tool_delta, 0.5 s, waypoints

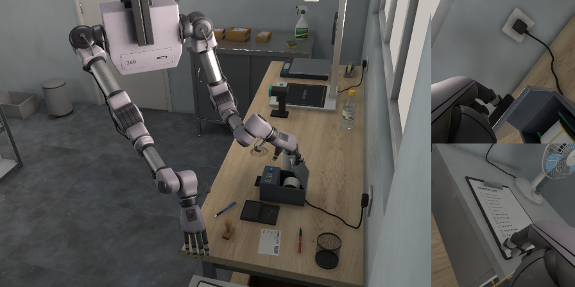R -111 1078 1037, 0 100 0, 27 0 -96, 96, tips 15 -12 123, 26 105 124, 5 106 125, -16 106 122, -40 102 103. L 247 974 1370, 19 93 30, -95 10 28, 72, tips 15 12 123, 26 -105 125, 5 -44 74, -11 -40 66, -27 -38 59. Base. Camera 2061, -3 54 84, 100 5 0

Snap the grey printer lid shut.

R500500500 L512554537490500504499t500500501i500500500m500500500r500500500l500500500 B500500500
